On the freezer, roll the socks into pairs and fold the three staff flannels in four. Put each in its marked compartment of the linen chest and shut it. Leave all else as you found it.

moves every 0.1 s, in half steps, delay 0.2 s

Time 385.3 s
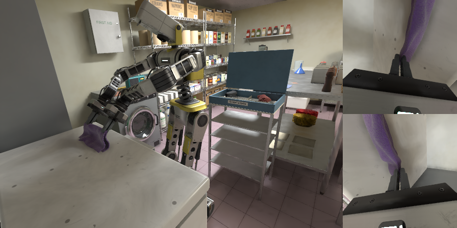C520 R379584463449567446454426451006e405533564 L412584434449566445545575549006e489523417

R515520518 L515518518497500503500
R515518518497500501500 L517518519497500503500
R515518518497500503500e503510516 L516518516497500503500
R516518516496500505500 L514520515497500503500
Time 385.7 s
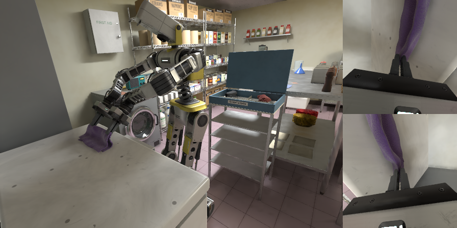C520 R382588467448565444456424453006e406537568 L415588437448565444544576547006e488527418

R516520516496500505500 L513518517496500505500
R517520517494500504500 L517518519494500504500
R516518516494500504500 L517516519494500504500
R516516516494500504500 L515516518494500504500
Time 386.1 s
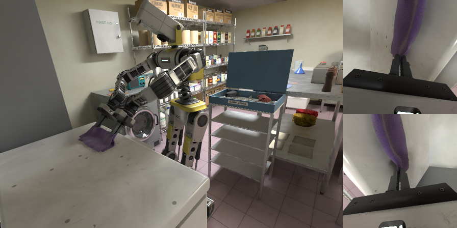C520 R386592471446562443458421454005e407540571 L418592441446562443542579546006e488530420

R517514519496500505500 L517516517494500504500e492512510
R518512521496500505500 L517514517496500505500
R516512521497500503500 L517510519497500503500
R517510519495500502500 L518508521497500503500
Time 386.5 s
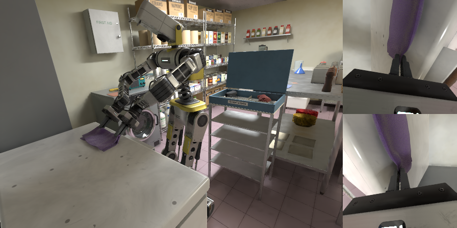C520 R390596474444558440461418458005e409544576 L422596445444558440539582542006e486534422

R514506515497500503500 L514504515497500503500
R509502510 L509502510
hold
hold
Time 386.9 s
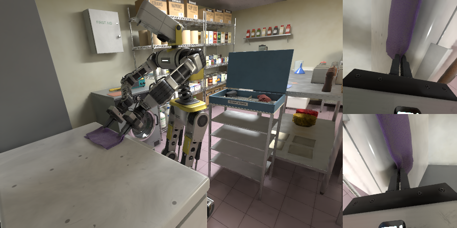C520 R393598478443555439463416460005e411547580 L425598449443555439537584540006e486537424

hold
R499498497500500500514 L499500497500500500515
R498498495500500500511 L498498495500500500510
R497496497 L496494494
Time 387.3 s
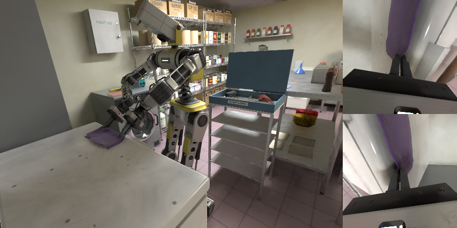C520 R393598479443555439463416460005e411547580 L426598449443555439537584540006e486537424

R497494497500500500506 L497496497500500500506
R498492499 L498492499
R500492500 L500492500
R501492503 L502490501
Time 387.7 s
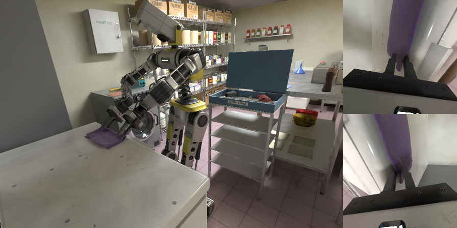C520 R393597478443555439463416460022e411547580 L425597449443555439537584540022e486536424

R504490506 L504490506
R509488512 L509488510
R512486515 L514486515
R516484516 L516484516
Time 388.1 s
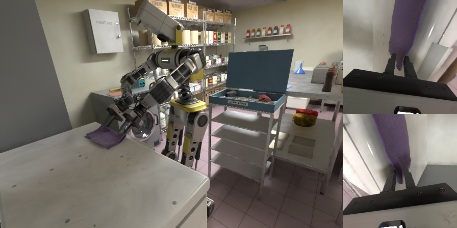C520 R394595479443555439463416460022e411546580 L426595449443555439537584540022e486536423

R518484515 L515486518
R511490510 L511492510
L505498504
hold
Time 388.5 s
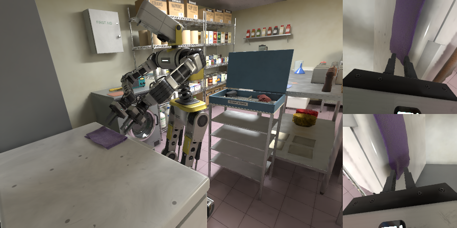C520 R397591482443555439463416460022e410545584 L429592453443555439537584540022e486536424

hold
R496496505499502497504 L506496496503500499504
R491492514501504492505 L514490490507498498505
R482482526503508486500e489470519 L524480481514492496500e525478473
R477474536503512480504 L532472475519490494504
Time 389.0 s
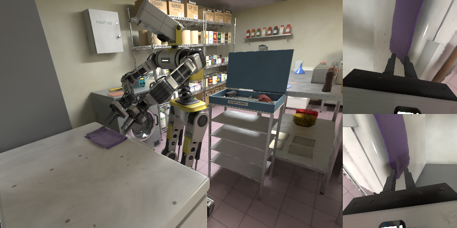C520 R397591483443555439462416460024e410545584 L430591453443555439537583541026e486536423

R473470539504514478500 L537470475522490493500
R474470537504514476504 L538472475524490493504
R474472537504512476500 L537472473524490493500
R474472537504512476503 L535472472522490493504
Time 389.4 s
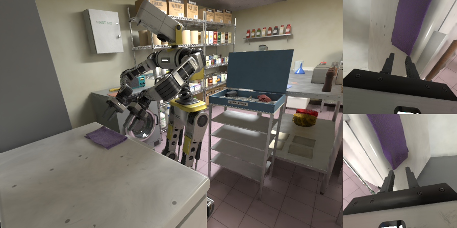C520 R392586490446564445448423462031e408538590 L436586448449565444537576553031e494531416

R474472537502514475500 L535472472522490493500
R475472536504514478500 L535472472522490493500
R484480528503510484500 L528478480517492495500
R492488516501506490500 L517486489510496497500
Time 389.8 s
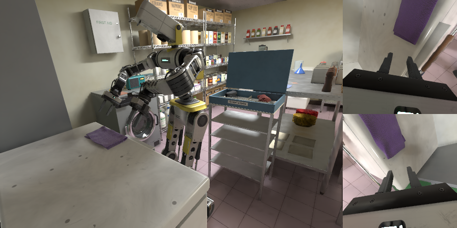C520 R387580498454574451432435466038e407531596 L444580442456576452536563568039e507525409

R495496507 L508494496505498498500
R497498501501500498505 L501498498503498499504
R500500500500500500500
R500500500500500500497
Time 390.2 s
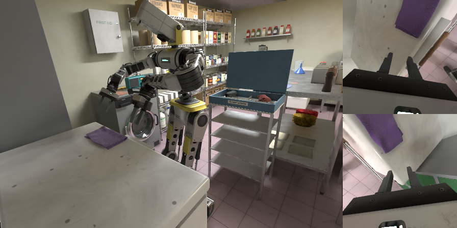C520 R384577502458578455425442469038e407527599 L448576439460582458535556575039e514521406

L500500500498500499497
hold
hold
L500500500
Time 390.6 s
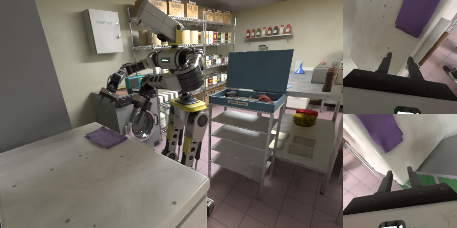C520 R384577502458579455425442469040e407527599 L448576439461582458535556575041e514521406

hold
B500500501
B500500510
B500500525
R501500498 L503500499 B500500543
B500500556
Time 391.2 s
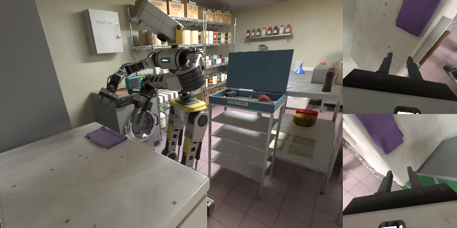C520 R385577500459579454425442468040e406527598 L450576438462582457534556576040e515521406

R501500498 B500500564
R501500498 L501500498 B500500565
B500500560
L500500500 B500500550
